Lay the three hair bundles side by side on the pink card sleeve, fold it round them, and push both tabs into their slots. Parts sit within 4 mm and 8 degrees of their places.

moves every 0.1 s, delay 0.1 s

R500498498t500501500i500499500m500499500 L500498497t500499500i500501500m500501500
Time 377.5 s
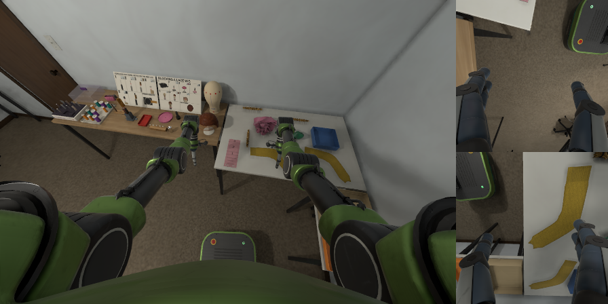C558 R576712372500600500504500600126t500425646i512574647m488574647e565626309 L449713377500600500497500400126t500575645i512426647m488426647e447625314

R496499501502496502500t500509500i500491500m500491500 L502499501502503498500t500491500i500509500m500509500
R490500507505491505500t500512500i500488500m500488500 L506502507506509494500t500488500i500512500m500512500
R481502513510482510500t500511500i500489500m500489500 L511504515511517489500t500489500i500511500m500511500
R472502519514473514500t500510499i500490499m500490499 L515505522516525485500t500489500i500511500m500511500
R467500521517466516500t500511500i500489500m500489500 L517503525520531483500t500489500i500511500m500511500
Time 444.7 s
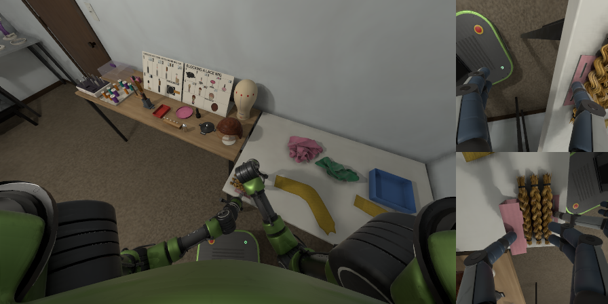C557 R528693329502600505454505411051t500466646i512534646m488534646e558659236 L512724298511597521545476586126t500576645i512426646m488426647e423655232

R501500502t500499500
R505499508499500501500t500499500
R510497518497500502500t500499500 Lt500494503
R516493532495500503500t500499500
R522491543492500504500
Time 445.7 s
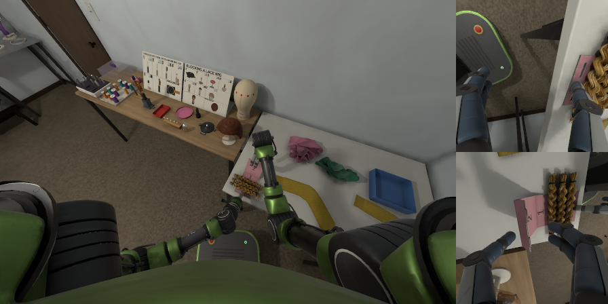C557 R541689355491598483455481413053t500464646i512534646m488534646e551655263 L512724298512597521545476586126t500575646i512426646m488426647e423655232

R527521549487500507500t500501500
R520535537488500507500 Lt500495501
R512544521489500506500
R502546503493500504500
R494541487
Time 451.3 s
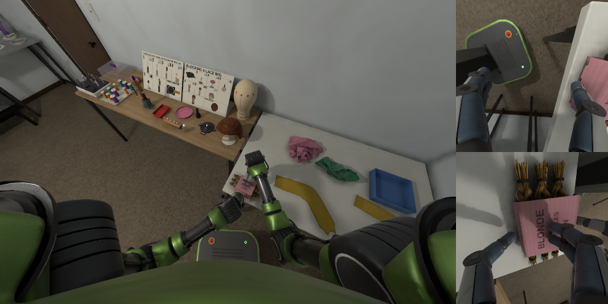C557 R530712333486596474456470415052t500465646i512534647m488534646e553658250 L509716294499600498546503589126t500575645i512426646m488426647e429657233

R498500496501500499500 L503500505
R498500496502500499500 L503501504
R498500496504500498500 L502502502
R499501496505500497500 L501502501
R499501497505500497500 L500502500
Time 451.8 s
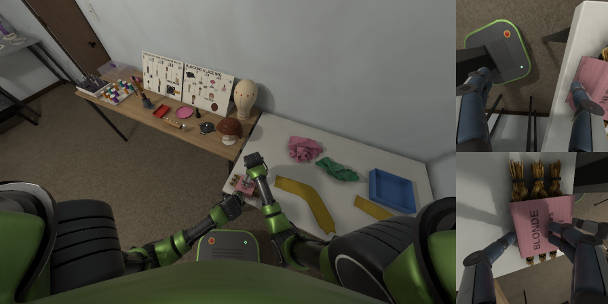C558 R529712332487596476456473415052t500465646i512534647m488533646e553658248 L510716296499600498546503589126t500574646i512426646m488426647e431657234

R499501497504500498500m500501501 L500502500t500502499
L501502501499500500500
Lt500503499
L501500502
L501500502
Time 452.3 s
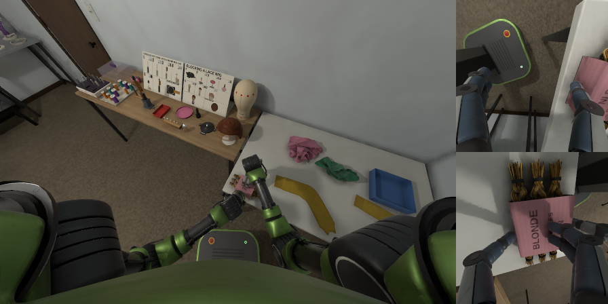C557 R529712332490598480455478413052t500465646i512534646m488533646e554658246 L511717296499600497546503589126t500573646i512426646m488426647e431657234

R501503500 L502500503t500505498
R501503501i500499500m500502501 L502500504500500500500t500506497
R502503502 L503500504t500507497
R502503502i500499500 L503500504t500508496
R502503502 L503500504t500508496
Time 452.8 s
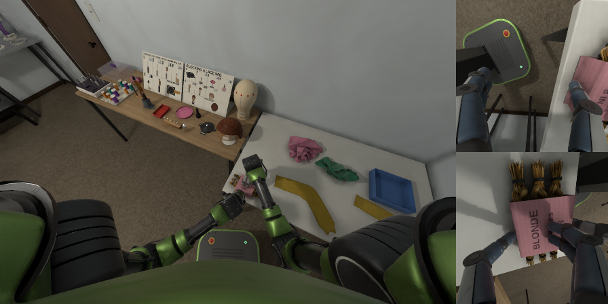C557 R529712332489597480455478414052t500465646i512535646m488534646e554658246 L511717297499600497546503589126t500572647i512426646m488426647e432657235

R502503502 L502500504t500508496
R501502502500500500500 L502499503t500507497
R501501501
hold
R500501499501500499500 L501499500
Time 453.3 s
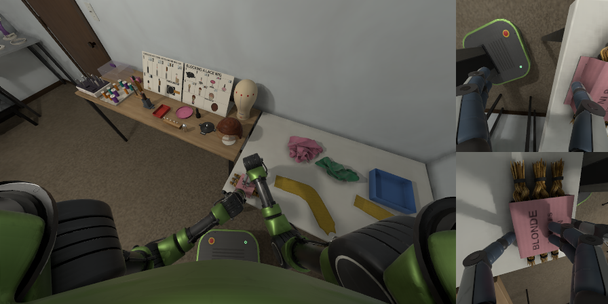C557 R530713333489597480455477414052t500465646i512534646m488534647e553658247 L512717298499600497546503589126t500576645i512426646m488426647e433658235

R500502498502500498500 L500499499
R500502498503500498500 L499499497t500505498
R500503498504500498500 L499499497
R500503499 L499499497t500503498
L499499497t500502499
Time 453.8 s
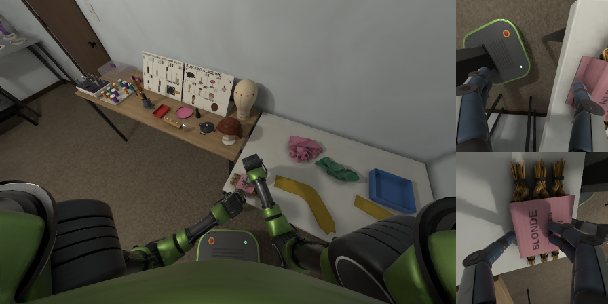C557 R530712334491598483455480413053t500465646i512534646m488535647e554658246 L511717298499600497546503589126t500578644i512426646m488426647e433657235

Lt500500499
R500504499501500499500 Lt500497501
Rm500499500 Lt500496502
Lt500497502
Lt500498501
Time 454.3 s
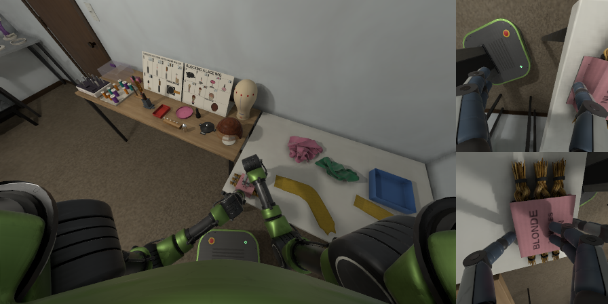C557 R530712334491598484455481413053t500465646i512535646m488535647e554658246 L511717297499600497546503589126t500577644i512426646m488426647e432657235

Ri500498501
R500503499m500498501 L499499498
R500502499 L498499496
R501500500 L496497493
R501497500 L494496489
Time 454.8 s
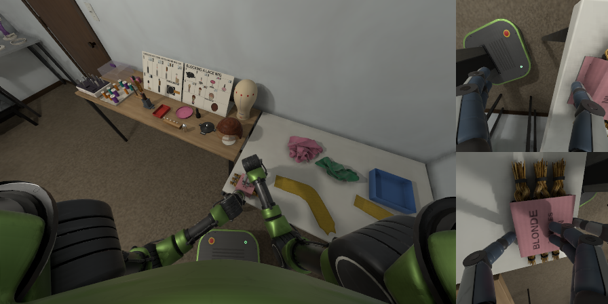C557 R530712334491598484455481413053t500465646i512535647m488535647e554658246 L511717297499600497546503589126t500575645i512426646m488426647e432657234

R501494501i500497500 L494495488
R501491502m500498500 L495496489
R501489502i500500499 L497497492
R501491501m500500499
R501494500
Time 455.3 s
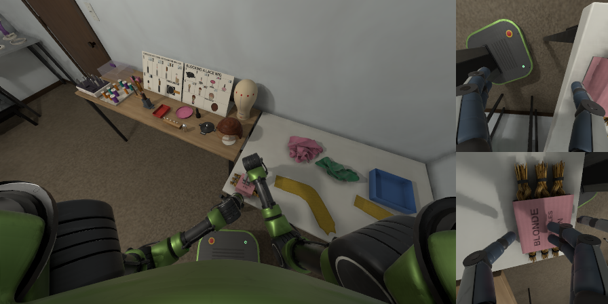C557 R531709335492598484454482413051t500465646i512533647m488533647e553658246 L509715292499600497546503589126t500575645i512426646m488426647e428656233

R501496500i500501500
Rm500501500
hold
hold
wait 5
R501496498 L498496499
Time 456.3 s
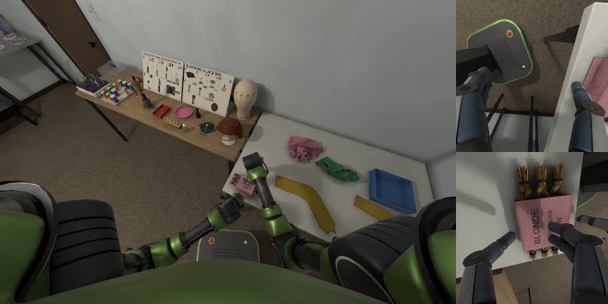C558 R531708335492598484455482413052t500465646i512534646m488534647e553658246 L509715292499600497546503589126t500575645i512426646m488426647e428656232

R502491497 L497492500
R506483495 L494485501
R510477494 L490479503
R515471491 L484473506
R520468489 L478470508
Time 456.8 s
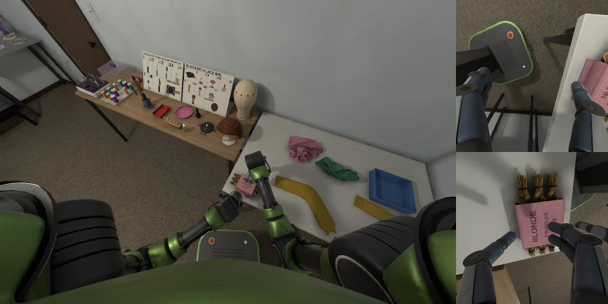C558 R533702333492598485455482413052t500465646i512534646m488534647e554658245 L506710293499600497546503589126t500575645i512426646m488426647e427656231

R524469486 L475471510
R525472486 L474474510
R522479488 L478480509
R516485491 L483486506
R509491495 L490492503
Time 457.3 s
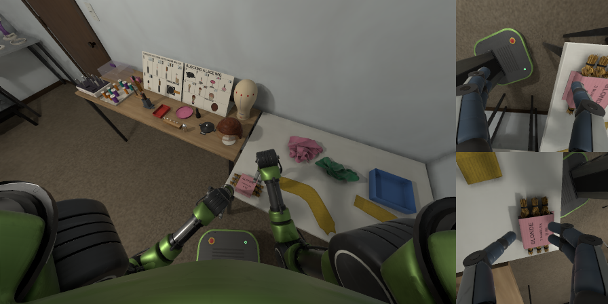C557 R543691329492598485455483413052t500465646i512534646m488534647e555659241 L496699297499600497546503589126t500575645i512426646m488426647e426655226

hold
hold
hold
R500500499
hold
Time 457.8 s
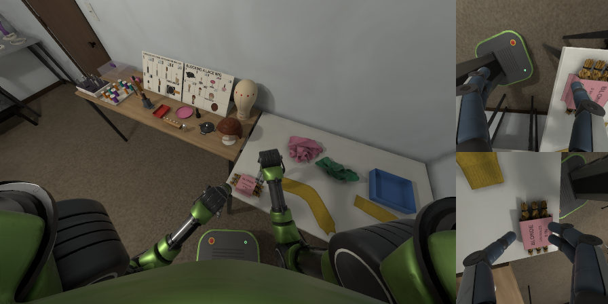C557 R544689328492598484455482413052t500465646i512534646m488534647e555659241 L494698298499600497546503589126t500575645i512426646m488426647e426655224

hold
hold
hold
hold
hold
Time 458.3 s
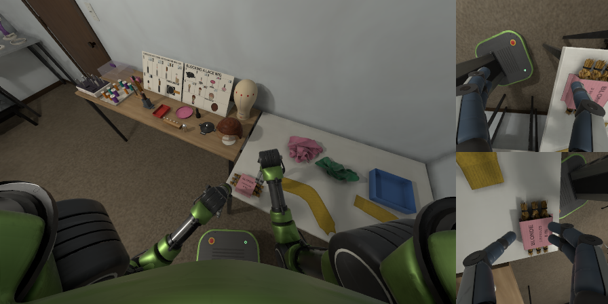C557 R544690328492598484455482413052t500465646i512534646m488534647e555659241 L494698298499600497546503589126t500575645i512426646m488426647e426655224

done
